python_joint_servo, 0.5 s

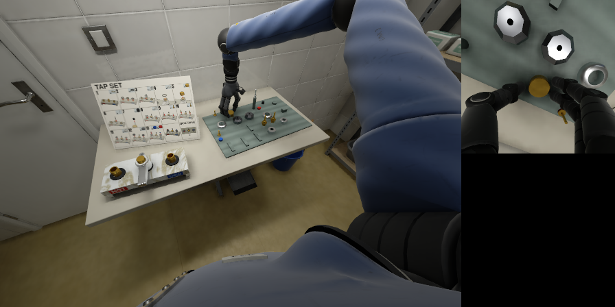R joints 110 29 -125 83 -67 21 18, 892 -247 37, -1 2 -100, -57 82 2, 48, tips 0 -36 176, 15 35 178, -15 34 178. Torso joints 580. Base. Camera 132 -27 592, 62 -18 -77, -28 -96 0
arm.servo_j([1.919, 0.512, -2.185, 1.449, -1.165, 0.367, 0.314])
arm.gripper.move(0.048)
arm.move_thumb(0.000, -0.036, 0.176)
arm.move_index(0.015, 0.035, 0.178)
arm.move_middle(-0.015, 0.034, 0.178)
torso.move(0.580)
base.move(0.000, 0.000, 0.000)

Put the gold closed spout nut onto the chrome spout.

arm.servo_j([1.912, 0.513, -2.185, 1.451, -1.158, 0.359, 0.316])
arm.gripper.move(0.032)
arm.move_thumb(0.000, -0.028, 0.176)
arm.move_index(0.015, 0.025, 0.178)
arm.move_middle(-0.015, 0.026, 0.178)
